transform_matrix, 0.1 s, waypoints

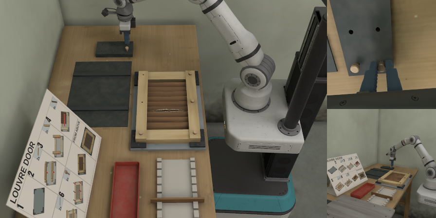R 616 -271 36, 0 0 -100, 6 -100 0, 13. Base. Camera 374 1135 1175, 3 -66 -75, -100 -5 0
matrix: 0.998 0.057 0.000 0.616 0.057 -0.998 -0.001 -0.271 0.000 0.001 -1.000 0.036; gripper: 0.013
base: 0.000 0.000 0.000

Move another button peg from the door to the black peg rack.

matrix: 0.999 0.044 0.001 0.615 0.044 -0.999 0.003 -0.271 0.001 -0.003 -1.000 0.037; gripper: 0.000
